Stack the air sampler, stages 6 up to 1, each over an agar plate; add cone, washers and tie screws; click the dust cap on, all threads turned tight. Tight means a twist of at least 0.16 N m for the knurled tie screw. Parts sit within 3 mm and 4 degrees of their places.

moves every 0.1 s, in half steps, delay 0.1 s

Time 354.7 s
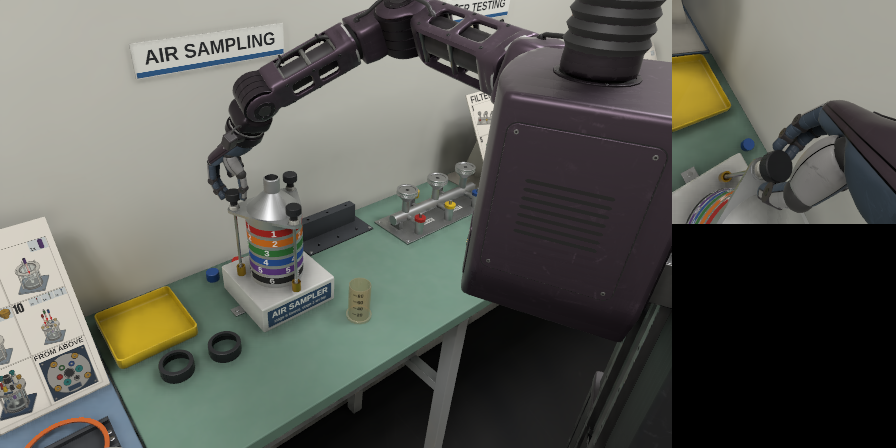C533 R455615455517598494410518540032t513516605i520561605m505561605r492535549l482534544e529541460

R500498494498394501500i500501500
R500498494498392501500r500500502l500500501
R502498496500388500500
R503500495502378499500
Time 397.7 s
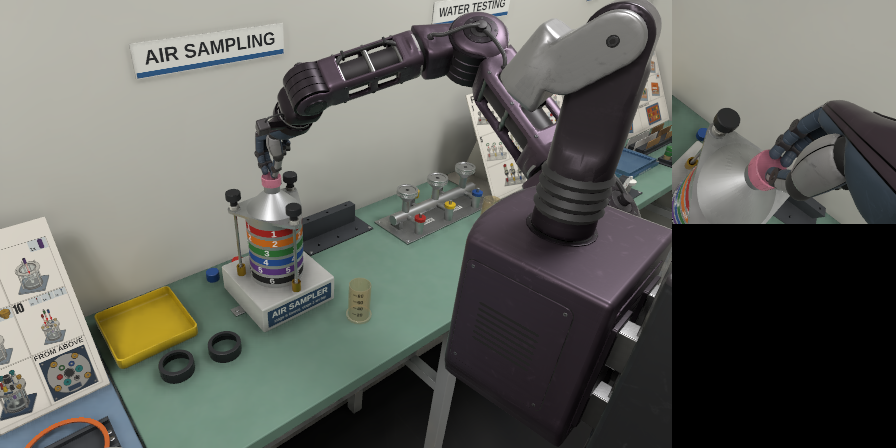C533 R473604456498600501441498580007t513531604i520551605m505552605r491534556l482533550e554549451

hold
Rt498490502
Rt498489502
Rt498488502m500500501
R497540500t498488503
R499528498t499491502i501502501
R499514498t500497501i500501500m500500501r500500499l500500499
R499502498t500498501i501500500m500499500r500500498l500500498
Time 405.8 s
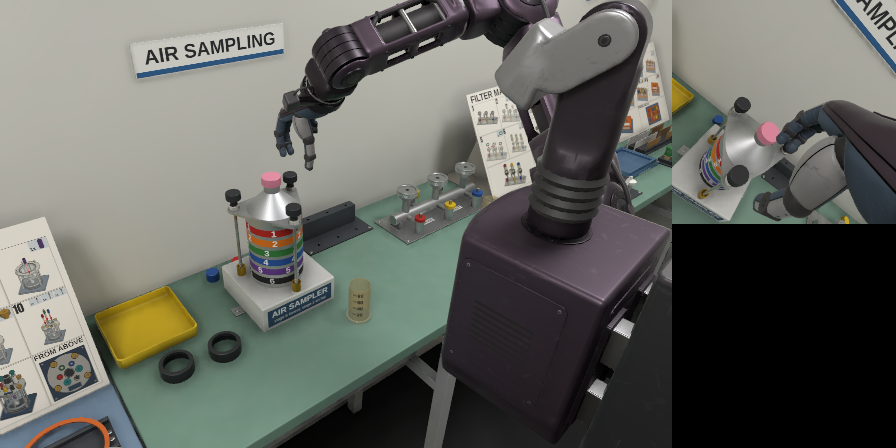C533 R486589439500600500440500580050t512508605i520570605m505571605r492534555l482533549e564531440

done
